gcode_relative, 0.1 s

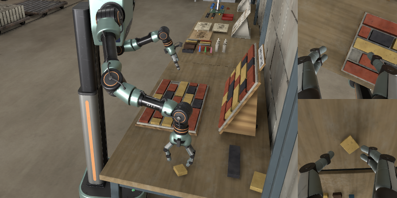R 420 -596 928, -1 0 -100, 98 -20 0, 66, tips 0 -42 145, 12 41 147, -12 41 146. L 399 290 1010, 39 14 -91, 16 -98 -8, 102, tips 0 60 146, 12 -59 147, -12 -59 147. Base. Camera 381 -1644 1791, -8 87 -48, 100 9 0

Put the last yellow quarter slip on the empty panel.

T1 G91 G1 X0.7 Y0.2 Z-1.5 A0.1 B0.1 C-3.9 S66.1
T2 G91 G1 X0.0 Y0.0 Z0.0 A0.0 B0.0 C0.0 S102.0
